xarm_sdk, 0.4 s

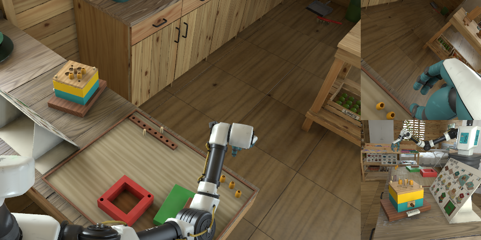R 521 -599 233, 0 0 -100, 91 -42 0, 22, tips 15 28 124, 24 65 125, 6 66 125, -10 40 66, -22 39 60. Base. Camera -356 -306 1288, 69 -6 -72, 2 -100 10
arm.set_servo_cartesian([521.5, -599.4, 233.4, 179.7, 0.0, 64.9])
arm.set_gripper_position(199)
arm.move_thumb(14.6, 27.9, 124.3)
arm.move_index(24.2, 65.2, 125.1)
arm.move_middle(5.9, 65.5, 125.0)
arm.move_ring(-10.0, 40.3, 65.8)
arm.move_little(-21.6, 39.3, 59.6)
base.move(0.0, 0.0, 0.0)

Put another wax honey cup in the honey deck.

arm.set_servo_cartesian([525.7, -598.4, 231.5, 180.0, 0.3, 64.8])
arm.set_gripper_position(197)
arm.move_thumb(14.8, 28.5, 124.2)
arm.move_index(24.3, 65.1, 125.1)
arm.move_middle(5.9, 64.8, 124.9)
arm.move_ring(-10.0, 40.4, 65.7)
arm.move_little(-21.1, 39.1, 59.7)
base.move(0.6, 0.6, 0.1)
